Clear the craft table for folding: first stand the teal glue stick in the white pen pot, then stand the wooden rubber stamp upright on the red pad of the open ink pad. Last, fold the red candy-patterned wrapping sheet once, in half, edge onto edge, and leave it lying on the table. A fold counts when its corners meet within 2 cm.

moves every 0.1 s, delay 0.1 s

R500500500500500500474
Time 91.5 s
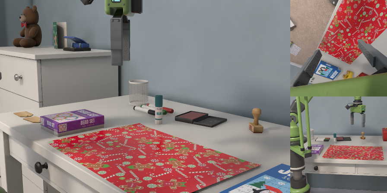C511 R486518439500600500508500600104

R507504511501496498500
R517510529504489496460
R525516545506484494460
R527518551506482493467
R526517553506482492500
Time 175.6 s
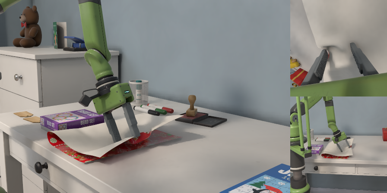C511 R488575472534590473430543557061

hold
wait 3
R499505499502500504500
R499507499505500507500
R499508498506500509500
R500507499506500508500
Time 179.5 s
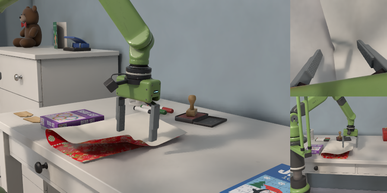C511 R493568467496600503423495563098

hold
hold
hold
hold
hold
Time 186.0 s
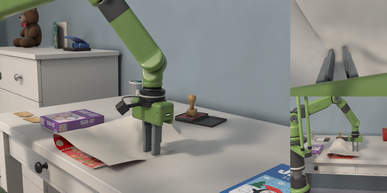C511 R503581461500600500438499578022

R496465501498500498500
R488455506496500497540
R477456515494500495536
R468465524492500493537
R461475531490500492500
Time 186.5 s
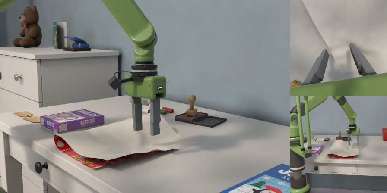C511 R498565463505600495438507578065

R461483532489500492516
R463489532490500493500
R466492531491500493500
R468495530492501493500
R469497531491501493500
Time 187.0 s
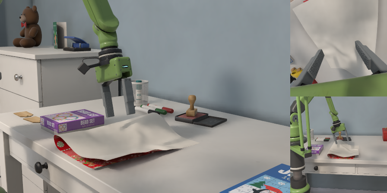C511 R481557478517596478439528574088

R470498531491501493500
R478498524493500494500
R490499512497500496500
hold
hold
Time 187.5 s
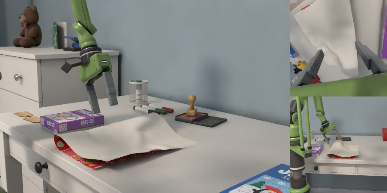C511 R471556489526591469442541571088

hold
R498512500499501500500
R498524501
R499532500499500499500
R502530498
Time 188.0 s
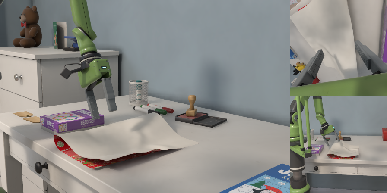C511 R471562489526591468443541571088

R505525494
R507518491500500500490
R507511492
R505506495500500500477
R502504499
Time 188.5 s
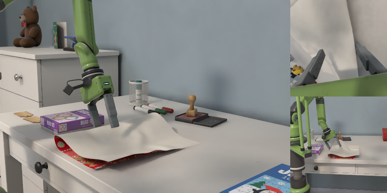C511 R473572486526591467443542571075

R498505502500500500485
R496506504
R495506505500500500484
R496506505
R496506505500500500486
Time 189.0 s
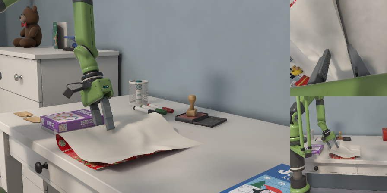C511 R472574487527591467443542571042

R496506505
R497505504
R497504504500500500497
R497504503
hold
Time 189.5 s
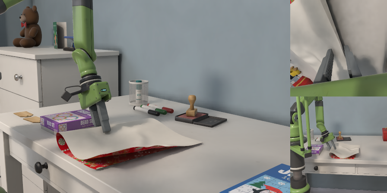C511 R470576489527591467443542571029

hold
hold
hold
hold
hold
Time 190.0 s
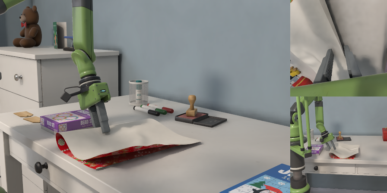C511 R470577490527591467443542571029

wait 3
R499501501500500500490
R499503502500500500490
R498504503500500500490
R498504503500500500490
R498503503
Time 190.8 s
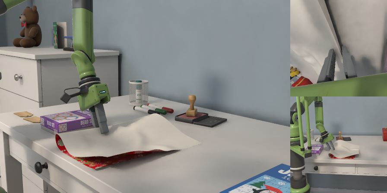C511 R470578491527591467443542571019

R498502502
R499501501500500500496
hold
hold
hold
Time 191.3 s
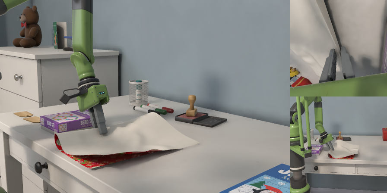C511 R469579491527591467443542571014

hold
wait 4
R505499494
R510498487
R519497477
R524498469
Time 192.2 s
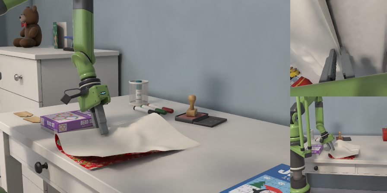C511 R471578489527591467443542571014

R530498462
R531498460
R530499463
R526500467
R519501475
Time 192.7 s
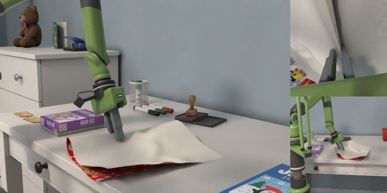C511 R483578473526591467443542571014

R512501484500500500531
R507499492
R504496497500500500540
R501490499500500500540
R500483500500500500530
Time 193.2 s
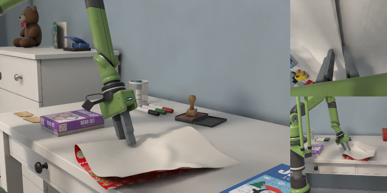C511 R489577465526591468443542571030

R497473503
R495464505501500501500
R493458503502500502500
R493459499503500503500
R495472497503500502500
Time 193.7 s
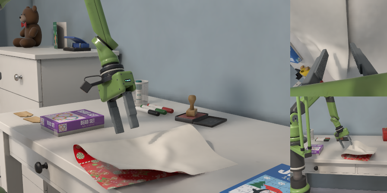C511 R488564466525592469443540571060

hold
R499498499
hold
hold
hold
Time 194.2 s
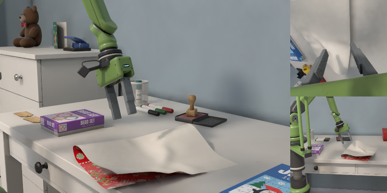C511 R486557466524593471442537572060

hold
hold
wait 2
R494499493500508500494
R487497486501516500488
R482497481502522500500
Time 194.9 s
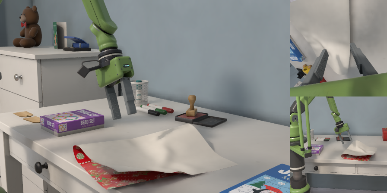C511 R486557465523593471444537574060

R482497481503523500483
R482498482502523501500
R482498482503522502494
R482500483503522503500
R483500483503522503494
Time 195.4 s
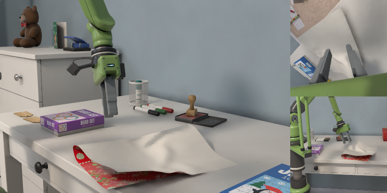C511 R478556456511594468473534590036

R484501485503522503500
R484500485504522503494
R484501486505522504500
R485502486505521504494
R486503487505521504500
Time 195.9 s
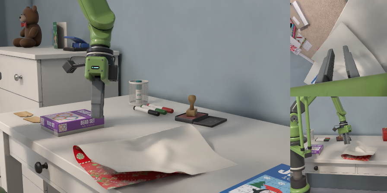C511 R470556449495596473506527596025

R486503487505521504493
R487503488506521504500
R488504489506521504496
R488505489506521504500
R489505490507521504494
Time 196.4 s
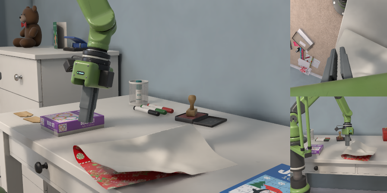C511 R463557443482597486537520591006

R490505491507521504500
R491505492508521504500
R491506493508521504500
R492507493508521503500
R493507494508520503500
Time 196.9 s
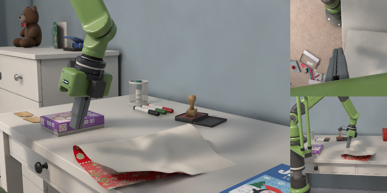C511 R458560439474596506565513575000

R494507494509520503500
R494507495509520503500
R495508495509520502500
R496508496509520501500
R498508497509520501500
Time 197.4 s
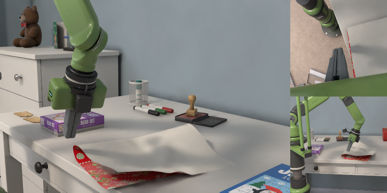C511 R455563437475593528586508551000

R498507498510521501500
R499508498510521501500
R500508498510520500500
R501508499510520500500
R501508499510520499500
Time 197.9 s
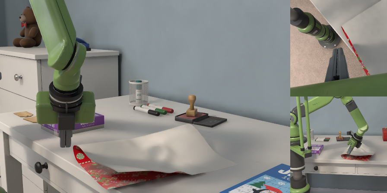C511 R455567435487586549598503521000

R502507499510520499500
R503507500509520499500
R504507500509520498500
R504507501509520498500
R504507501509520497500
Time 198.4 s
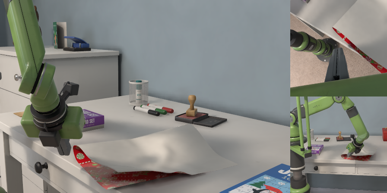C511 R456570435507577563599501488000

R505507501509520497500
R506506501509521496500
R506506502509521496500
R506505502508521495500
R507505502508520495500
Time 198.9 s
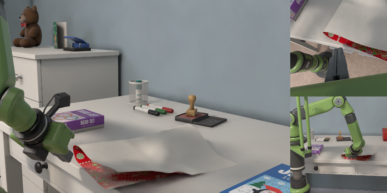C511 R458573436533566567590500456000

R507504502508520495500
R508503502508520494500
R508502502507520494500
R508501502507520493500
R507501502507518493500
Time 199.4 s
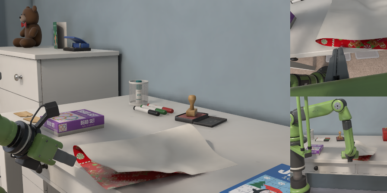C511 R462575437559554560571500430000

R505500501505512494500
hold
R500500500500501499500
hold
hold
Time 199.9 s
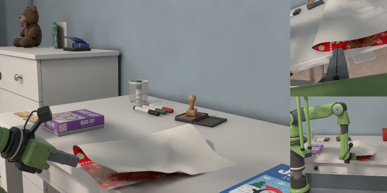C511 R464575437572546552558500419000

hold
R503500504503504497500
R506501507506507495500
R509502509508507494500
R512500508507505494514
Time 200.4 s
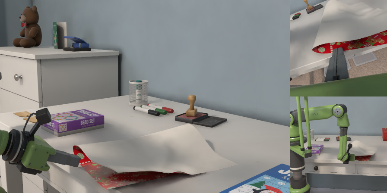C511 R465576439577540549553501416000

R514499510507503494507
R515498511506503494514
R514498513506503495500
R512498513505503496512
R510498514504502497500
